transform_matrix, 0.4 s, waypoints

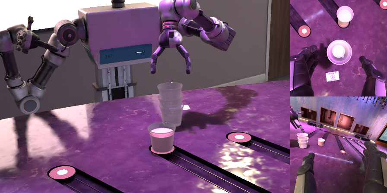R 327 -427 300, 97 21 -7, 22 -92 33, 126, tips 0 -75 145, 23 74 147, 0 74 147, -23 74 147. L 623 14 214, 38 -19 -90, -44 -90 0, 112, tips 0 66 145, 23 -64 147, 0 -64 147, -23 -64 147. Camera 2099 -623 673, -89 32 -33, 35 93 -5
right matrix: -0.006 0.223 0.975 0.327 0.340 -0.916 0.212 -0.427 0.940 0.333 -0.070 0.300; gripper: 0.126; thumb: 0.000 -0.075 0.145; index: 0.023 0.074 0.147; middle: 0.000 0.074 0.147; ring: -0.023 0.074 0.147
left matrix: 0.813 -0.439 0.382 0.623 -0.397 -0.898 -0.187 0.014 0.426 0.000 -0.905 0.214; gripper: 0.112; thumb: 0.000 0.066 0.145; index: 0.023 -0.064 0.147; middle: 0.000 -0.064 0.147; ring: -0.023 -0.064 0.147

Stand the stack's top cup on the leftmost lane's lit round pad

right matrix: -0.007 0.223 0.975 0.326 0.340 -0.916 0.212 -0.427 0.940 0.333 -0.070 0.300
left matrix: 0.836 -0.408 0.367 0.633 -0.374 -0.913 -0.161 0.006 0.401 -0.002 -0.916 0.205; thumb: 0.000 0.066 0.144; index: 0.023 -0.064 0.146; middle: 0.000 -0.064 0.146; ring: -0.023 -0.064 0.146
